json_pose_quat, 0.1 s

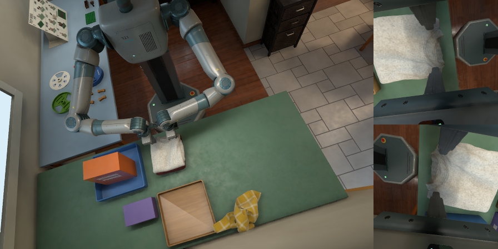R 540 -115 89, 0 0 -100, 100 0 0, 0. L 543 20 89, 0 0 -100, -100 0 0, 0. Base. Camera 1002 174 1244, -40 -5 -91, 23 96 -16
{"right": {"position": [0.540, -0.115, 0.089], "rotation": [0.002, 0.709, 0.705, 0.000], "gripper": 0.000}, "left": {"position": [0.543, 0.020, 0.089], "rotation": [0.000, -0.706, 0.708, 0.003], "gripper": 0.000}, "base": [0.000, 0.000, 0.000]}

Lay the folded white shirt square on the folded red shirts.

{"right": {"position": [0.540, -0.115, 0.088], "rotation": [0.002, 0.709, 0.706, 0.000]}, "left": {"position": [0.543, 0.021, 0.088], "rotation": [0.000, -0.706, 0.708, 0.002]}}
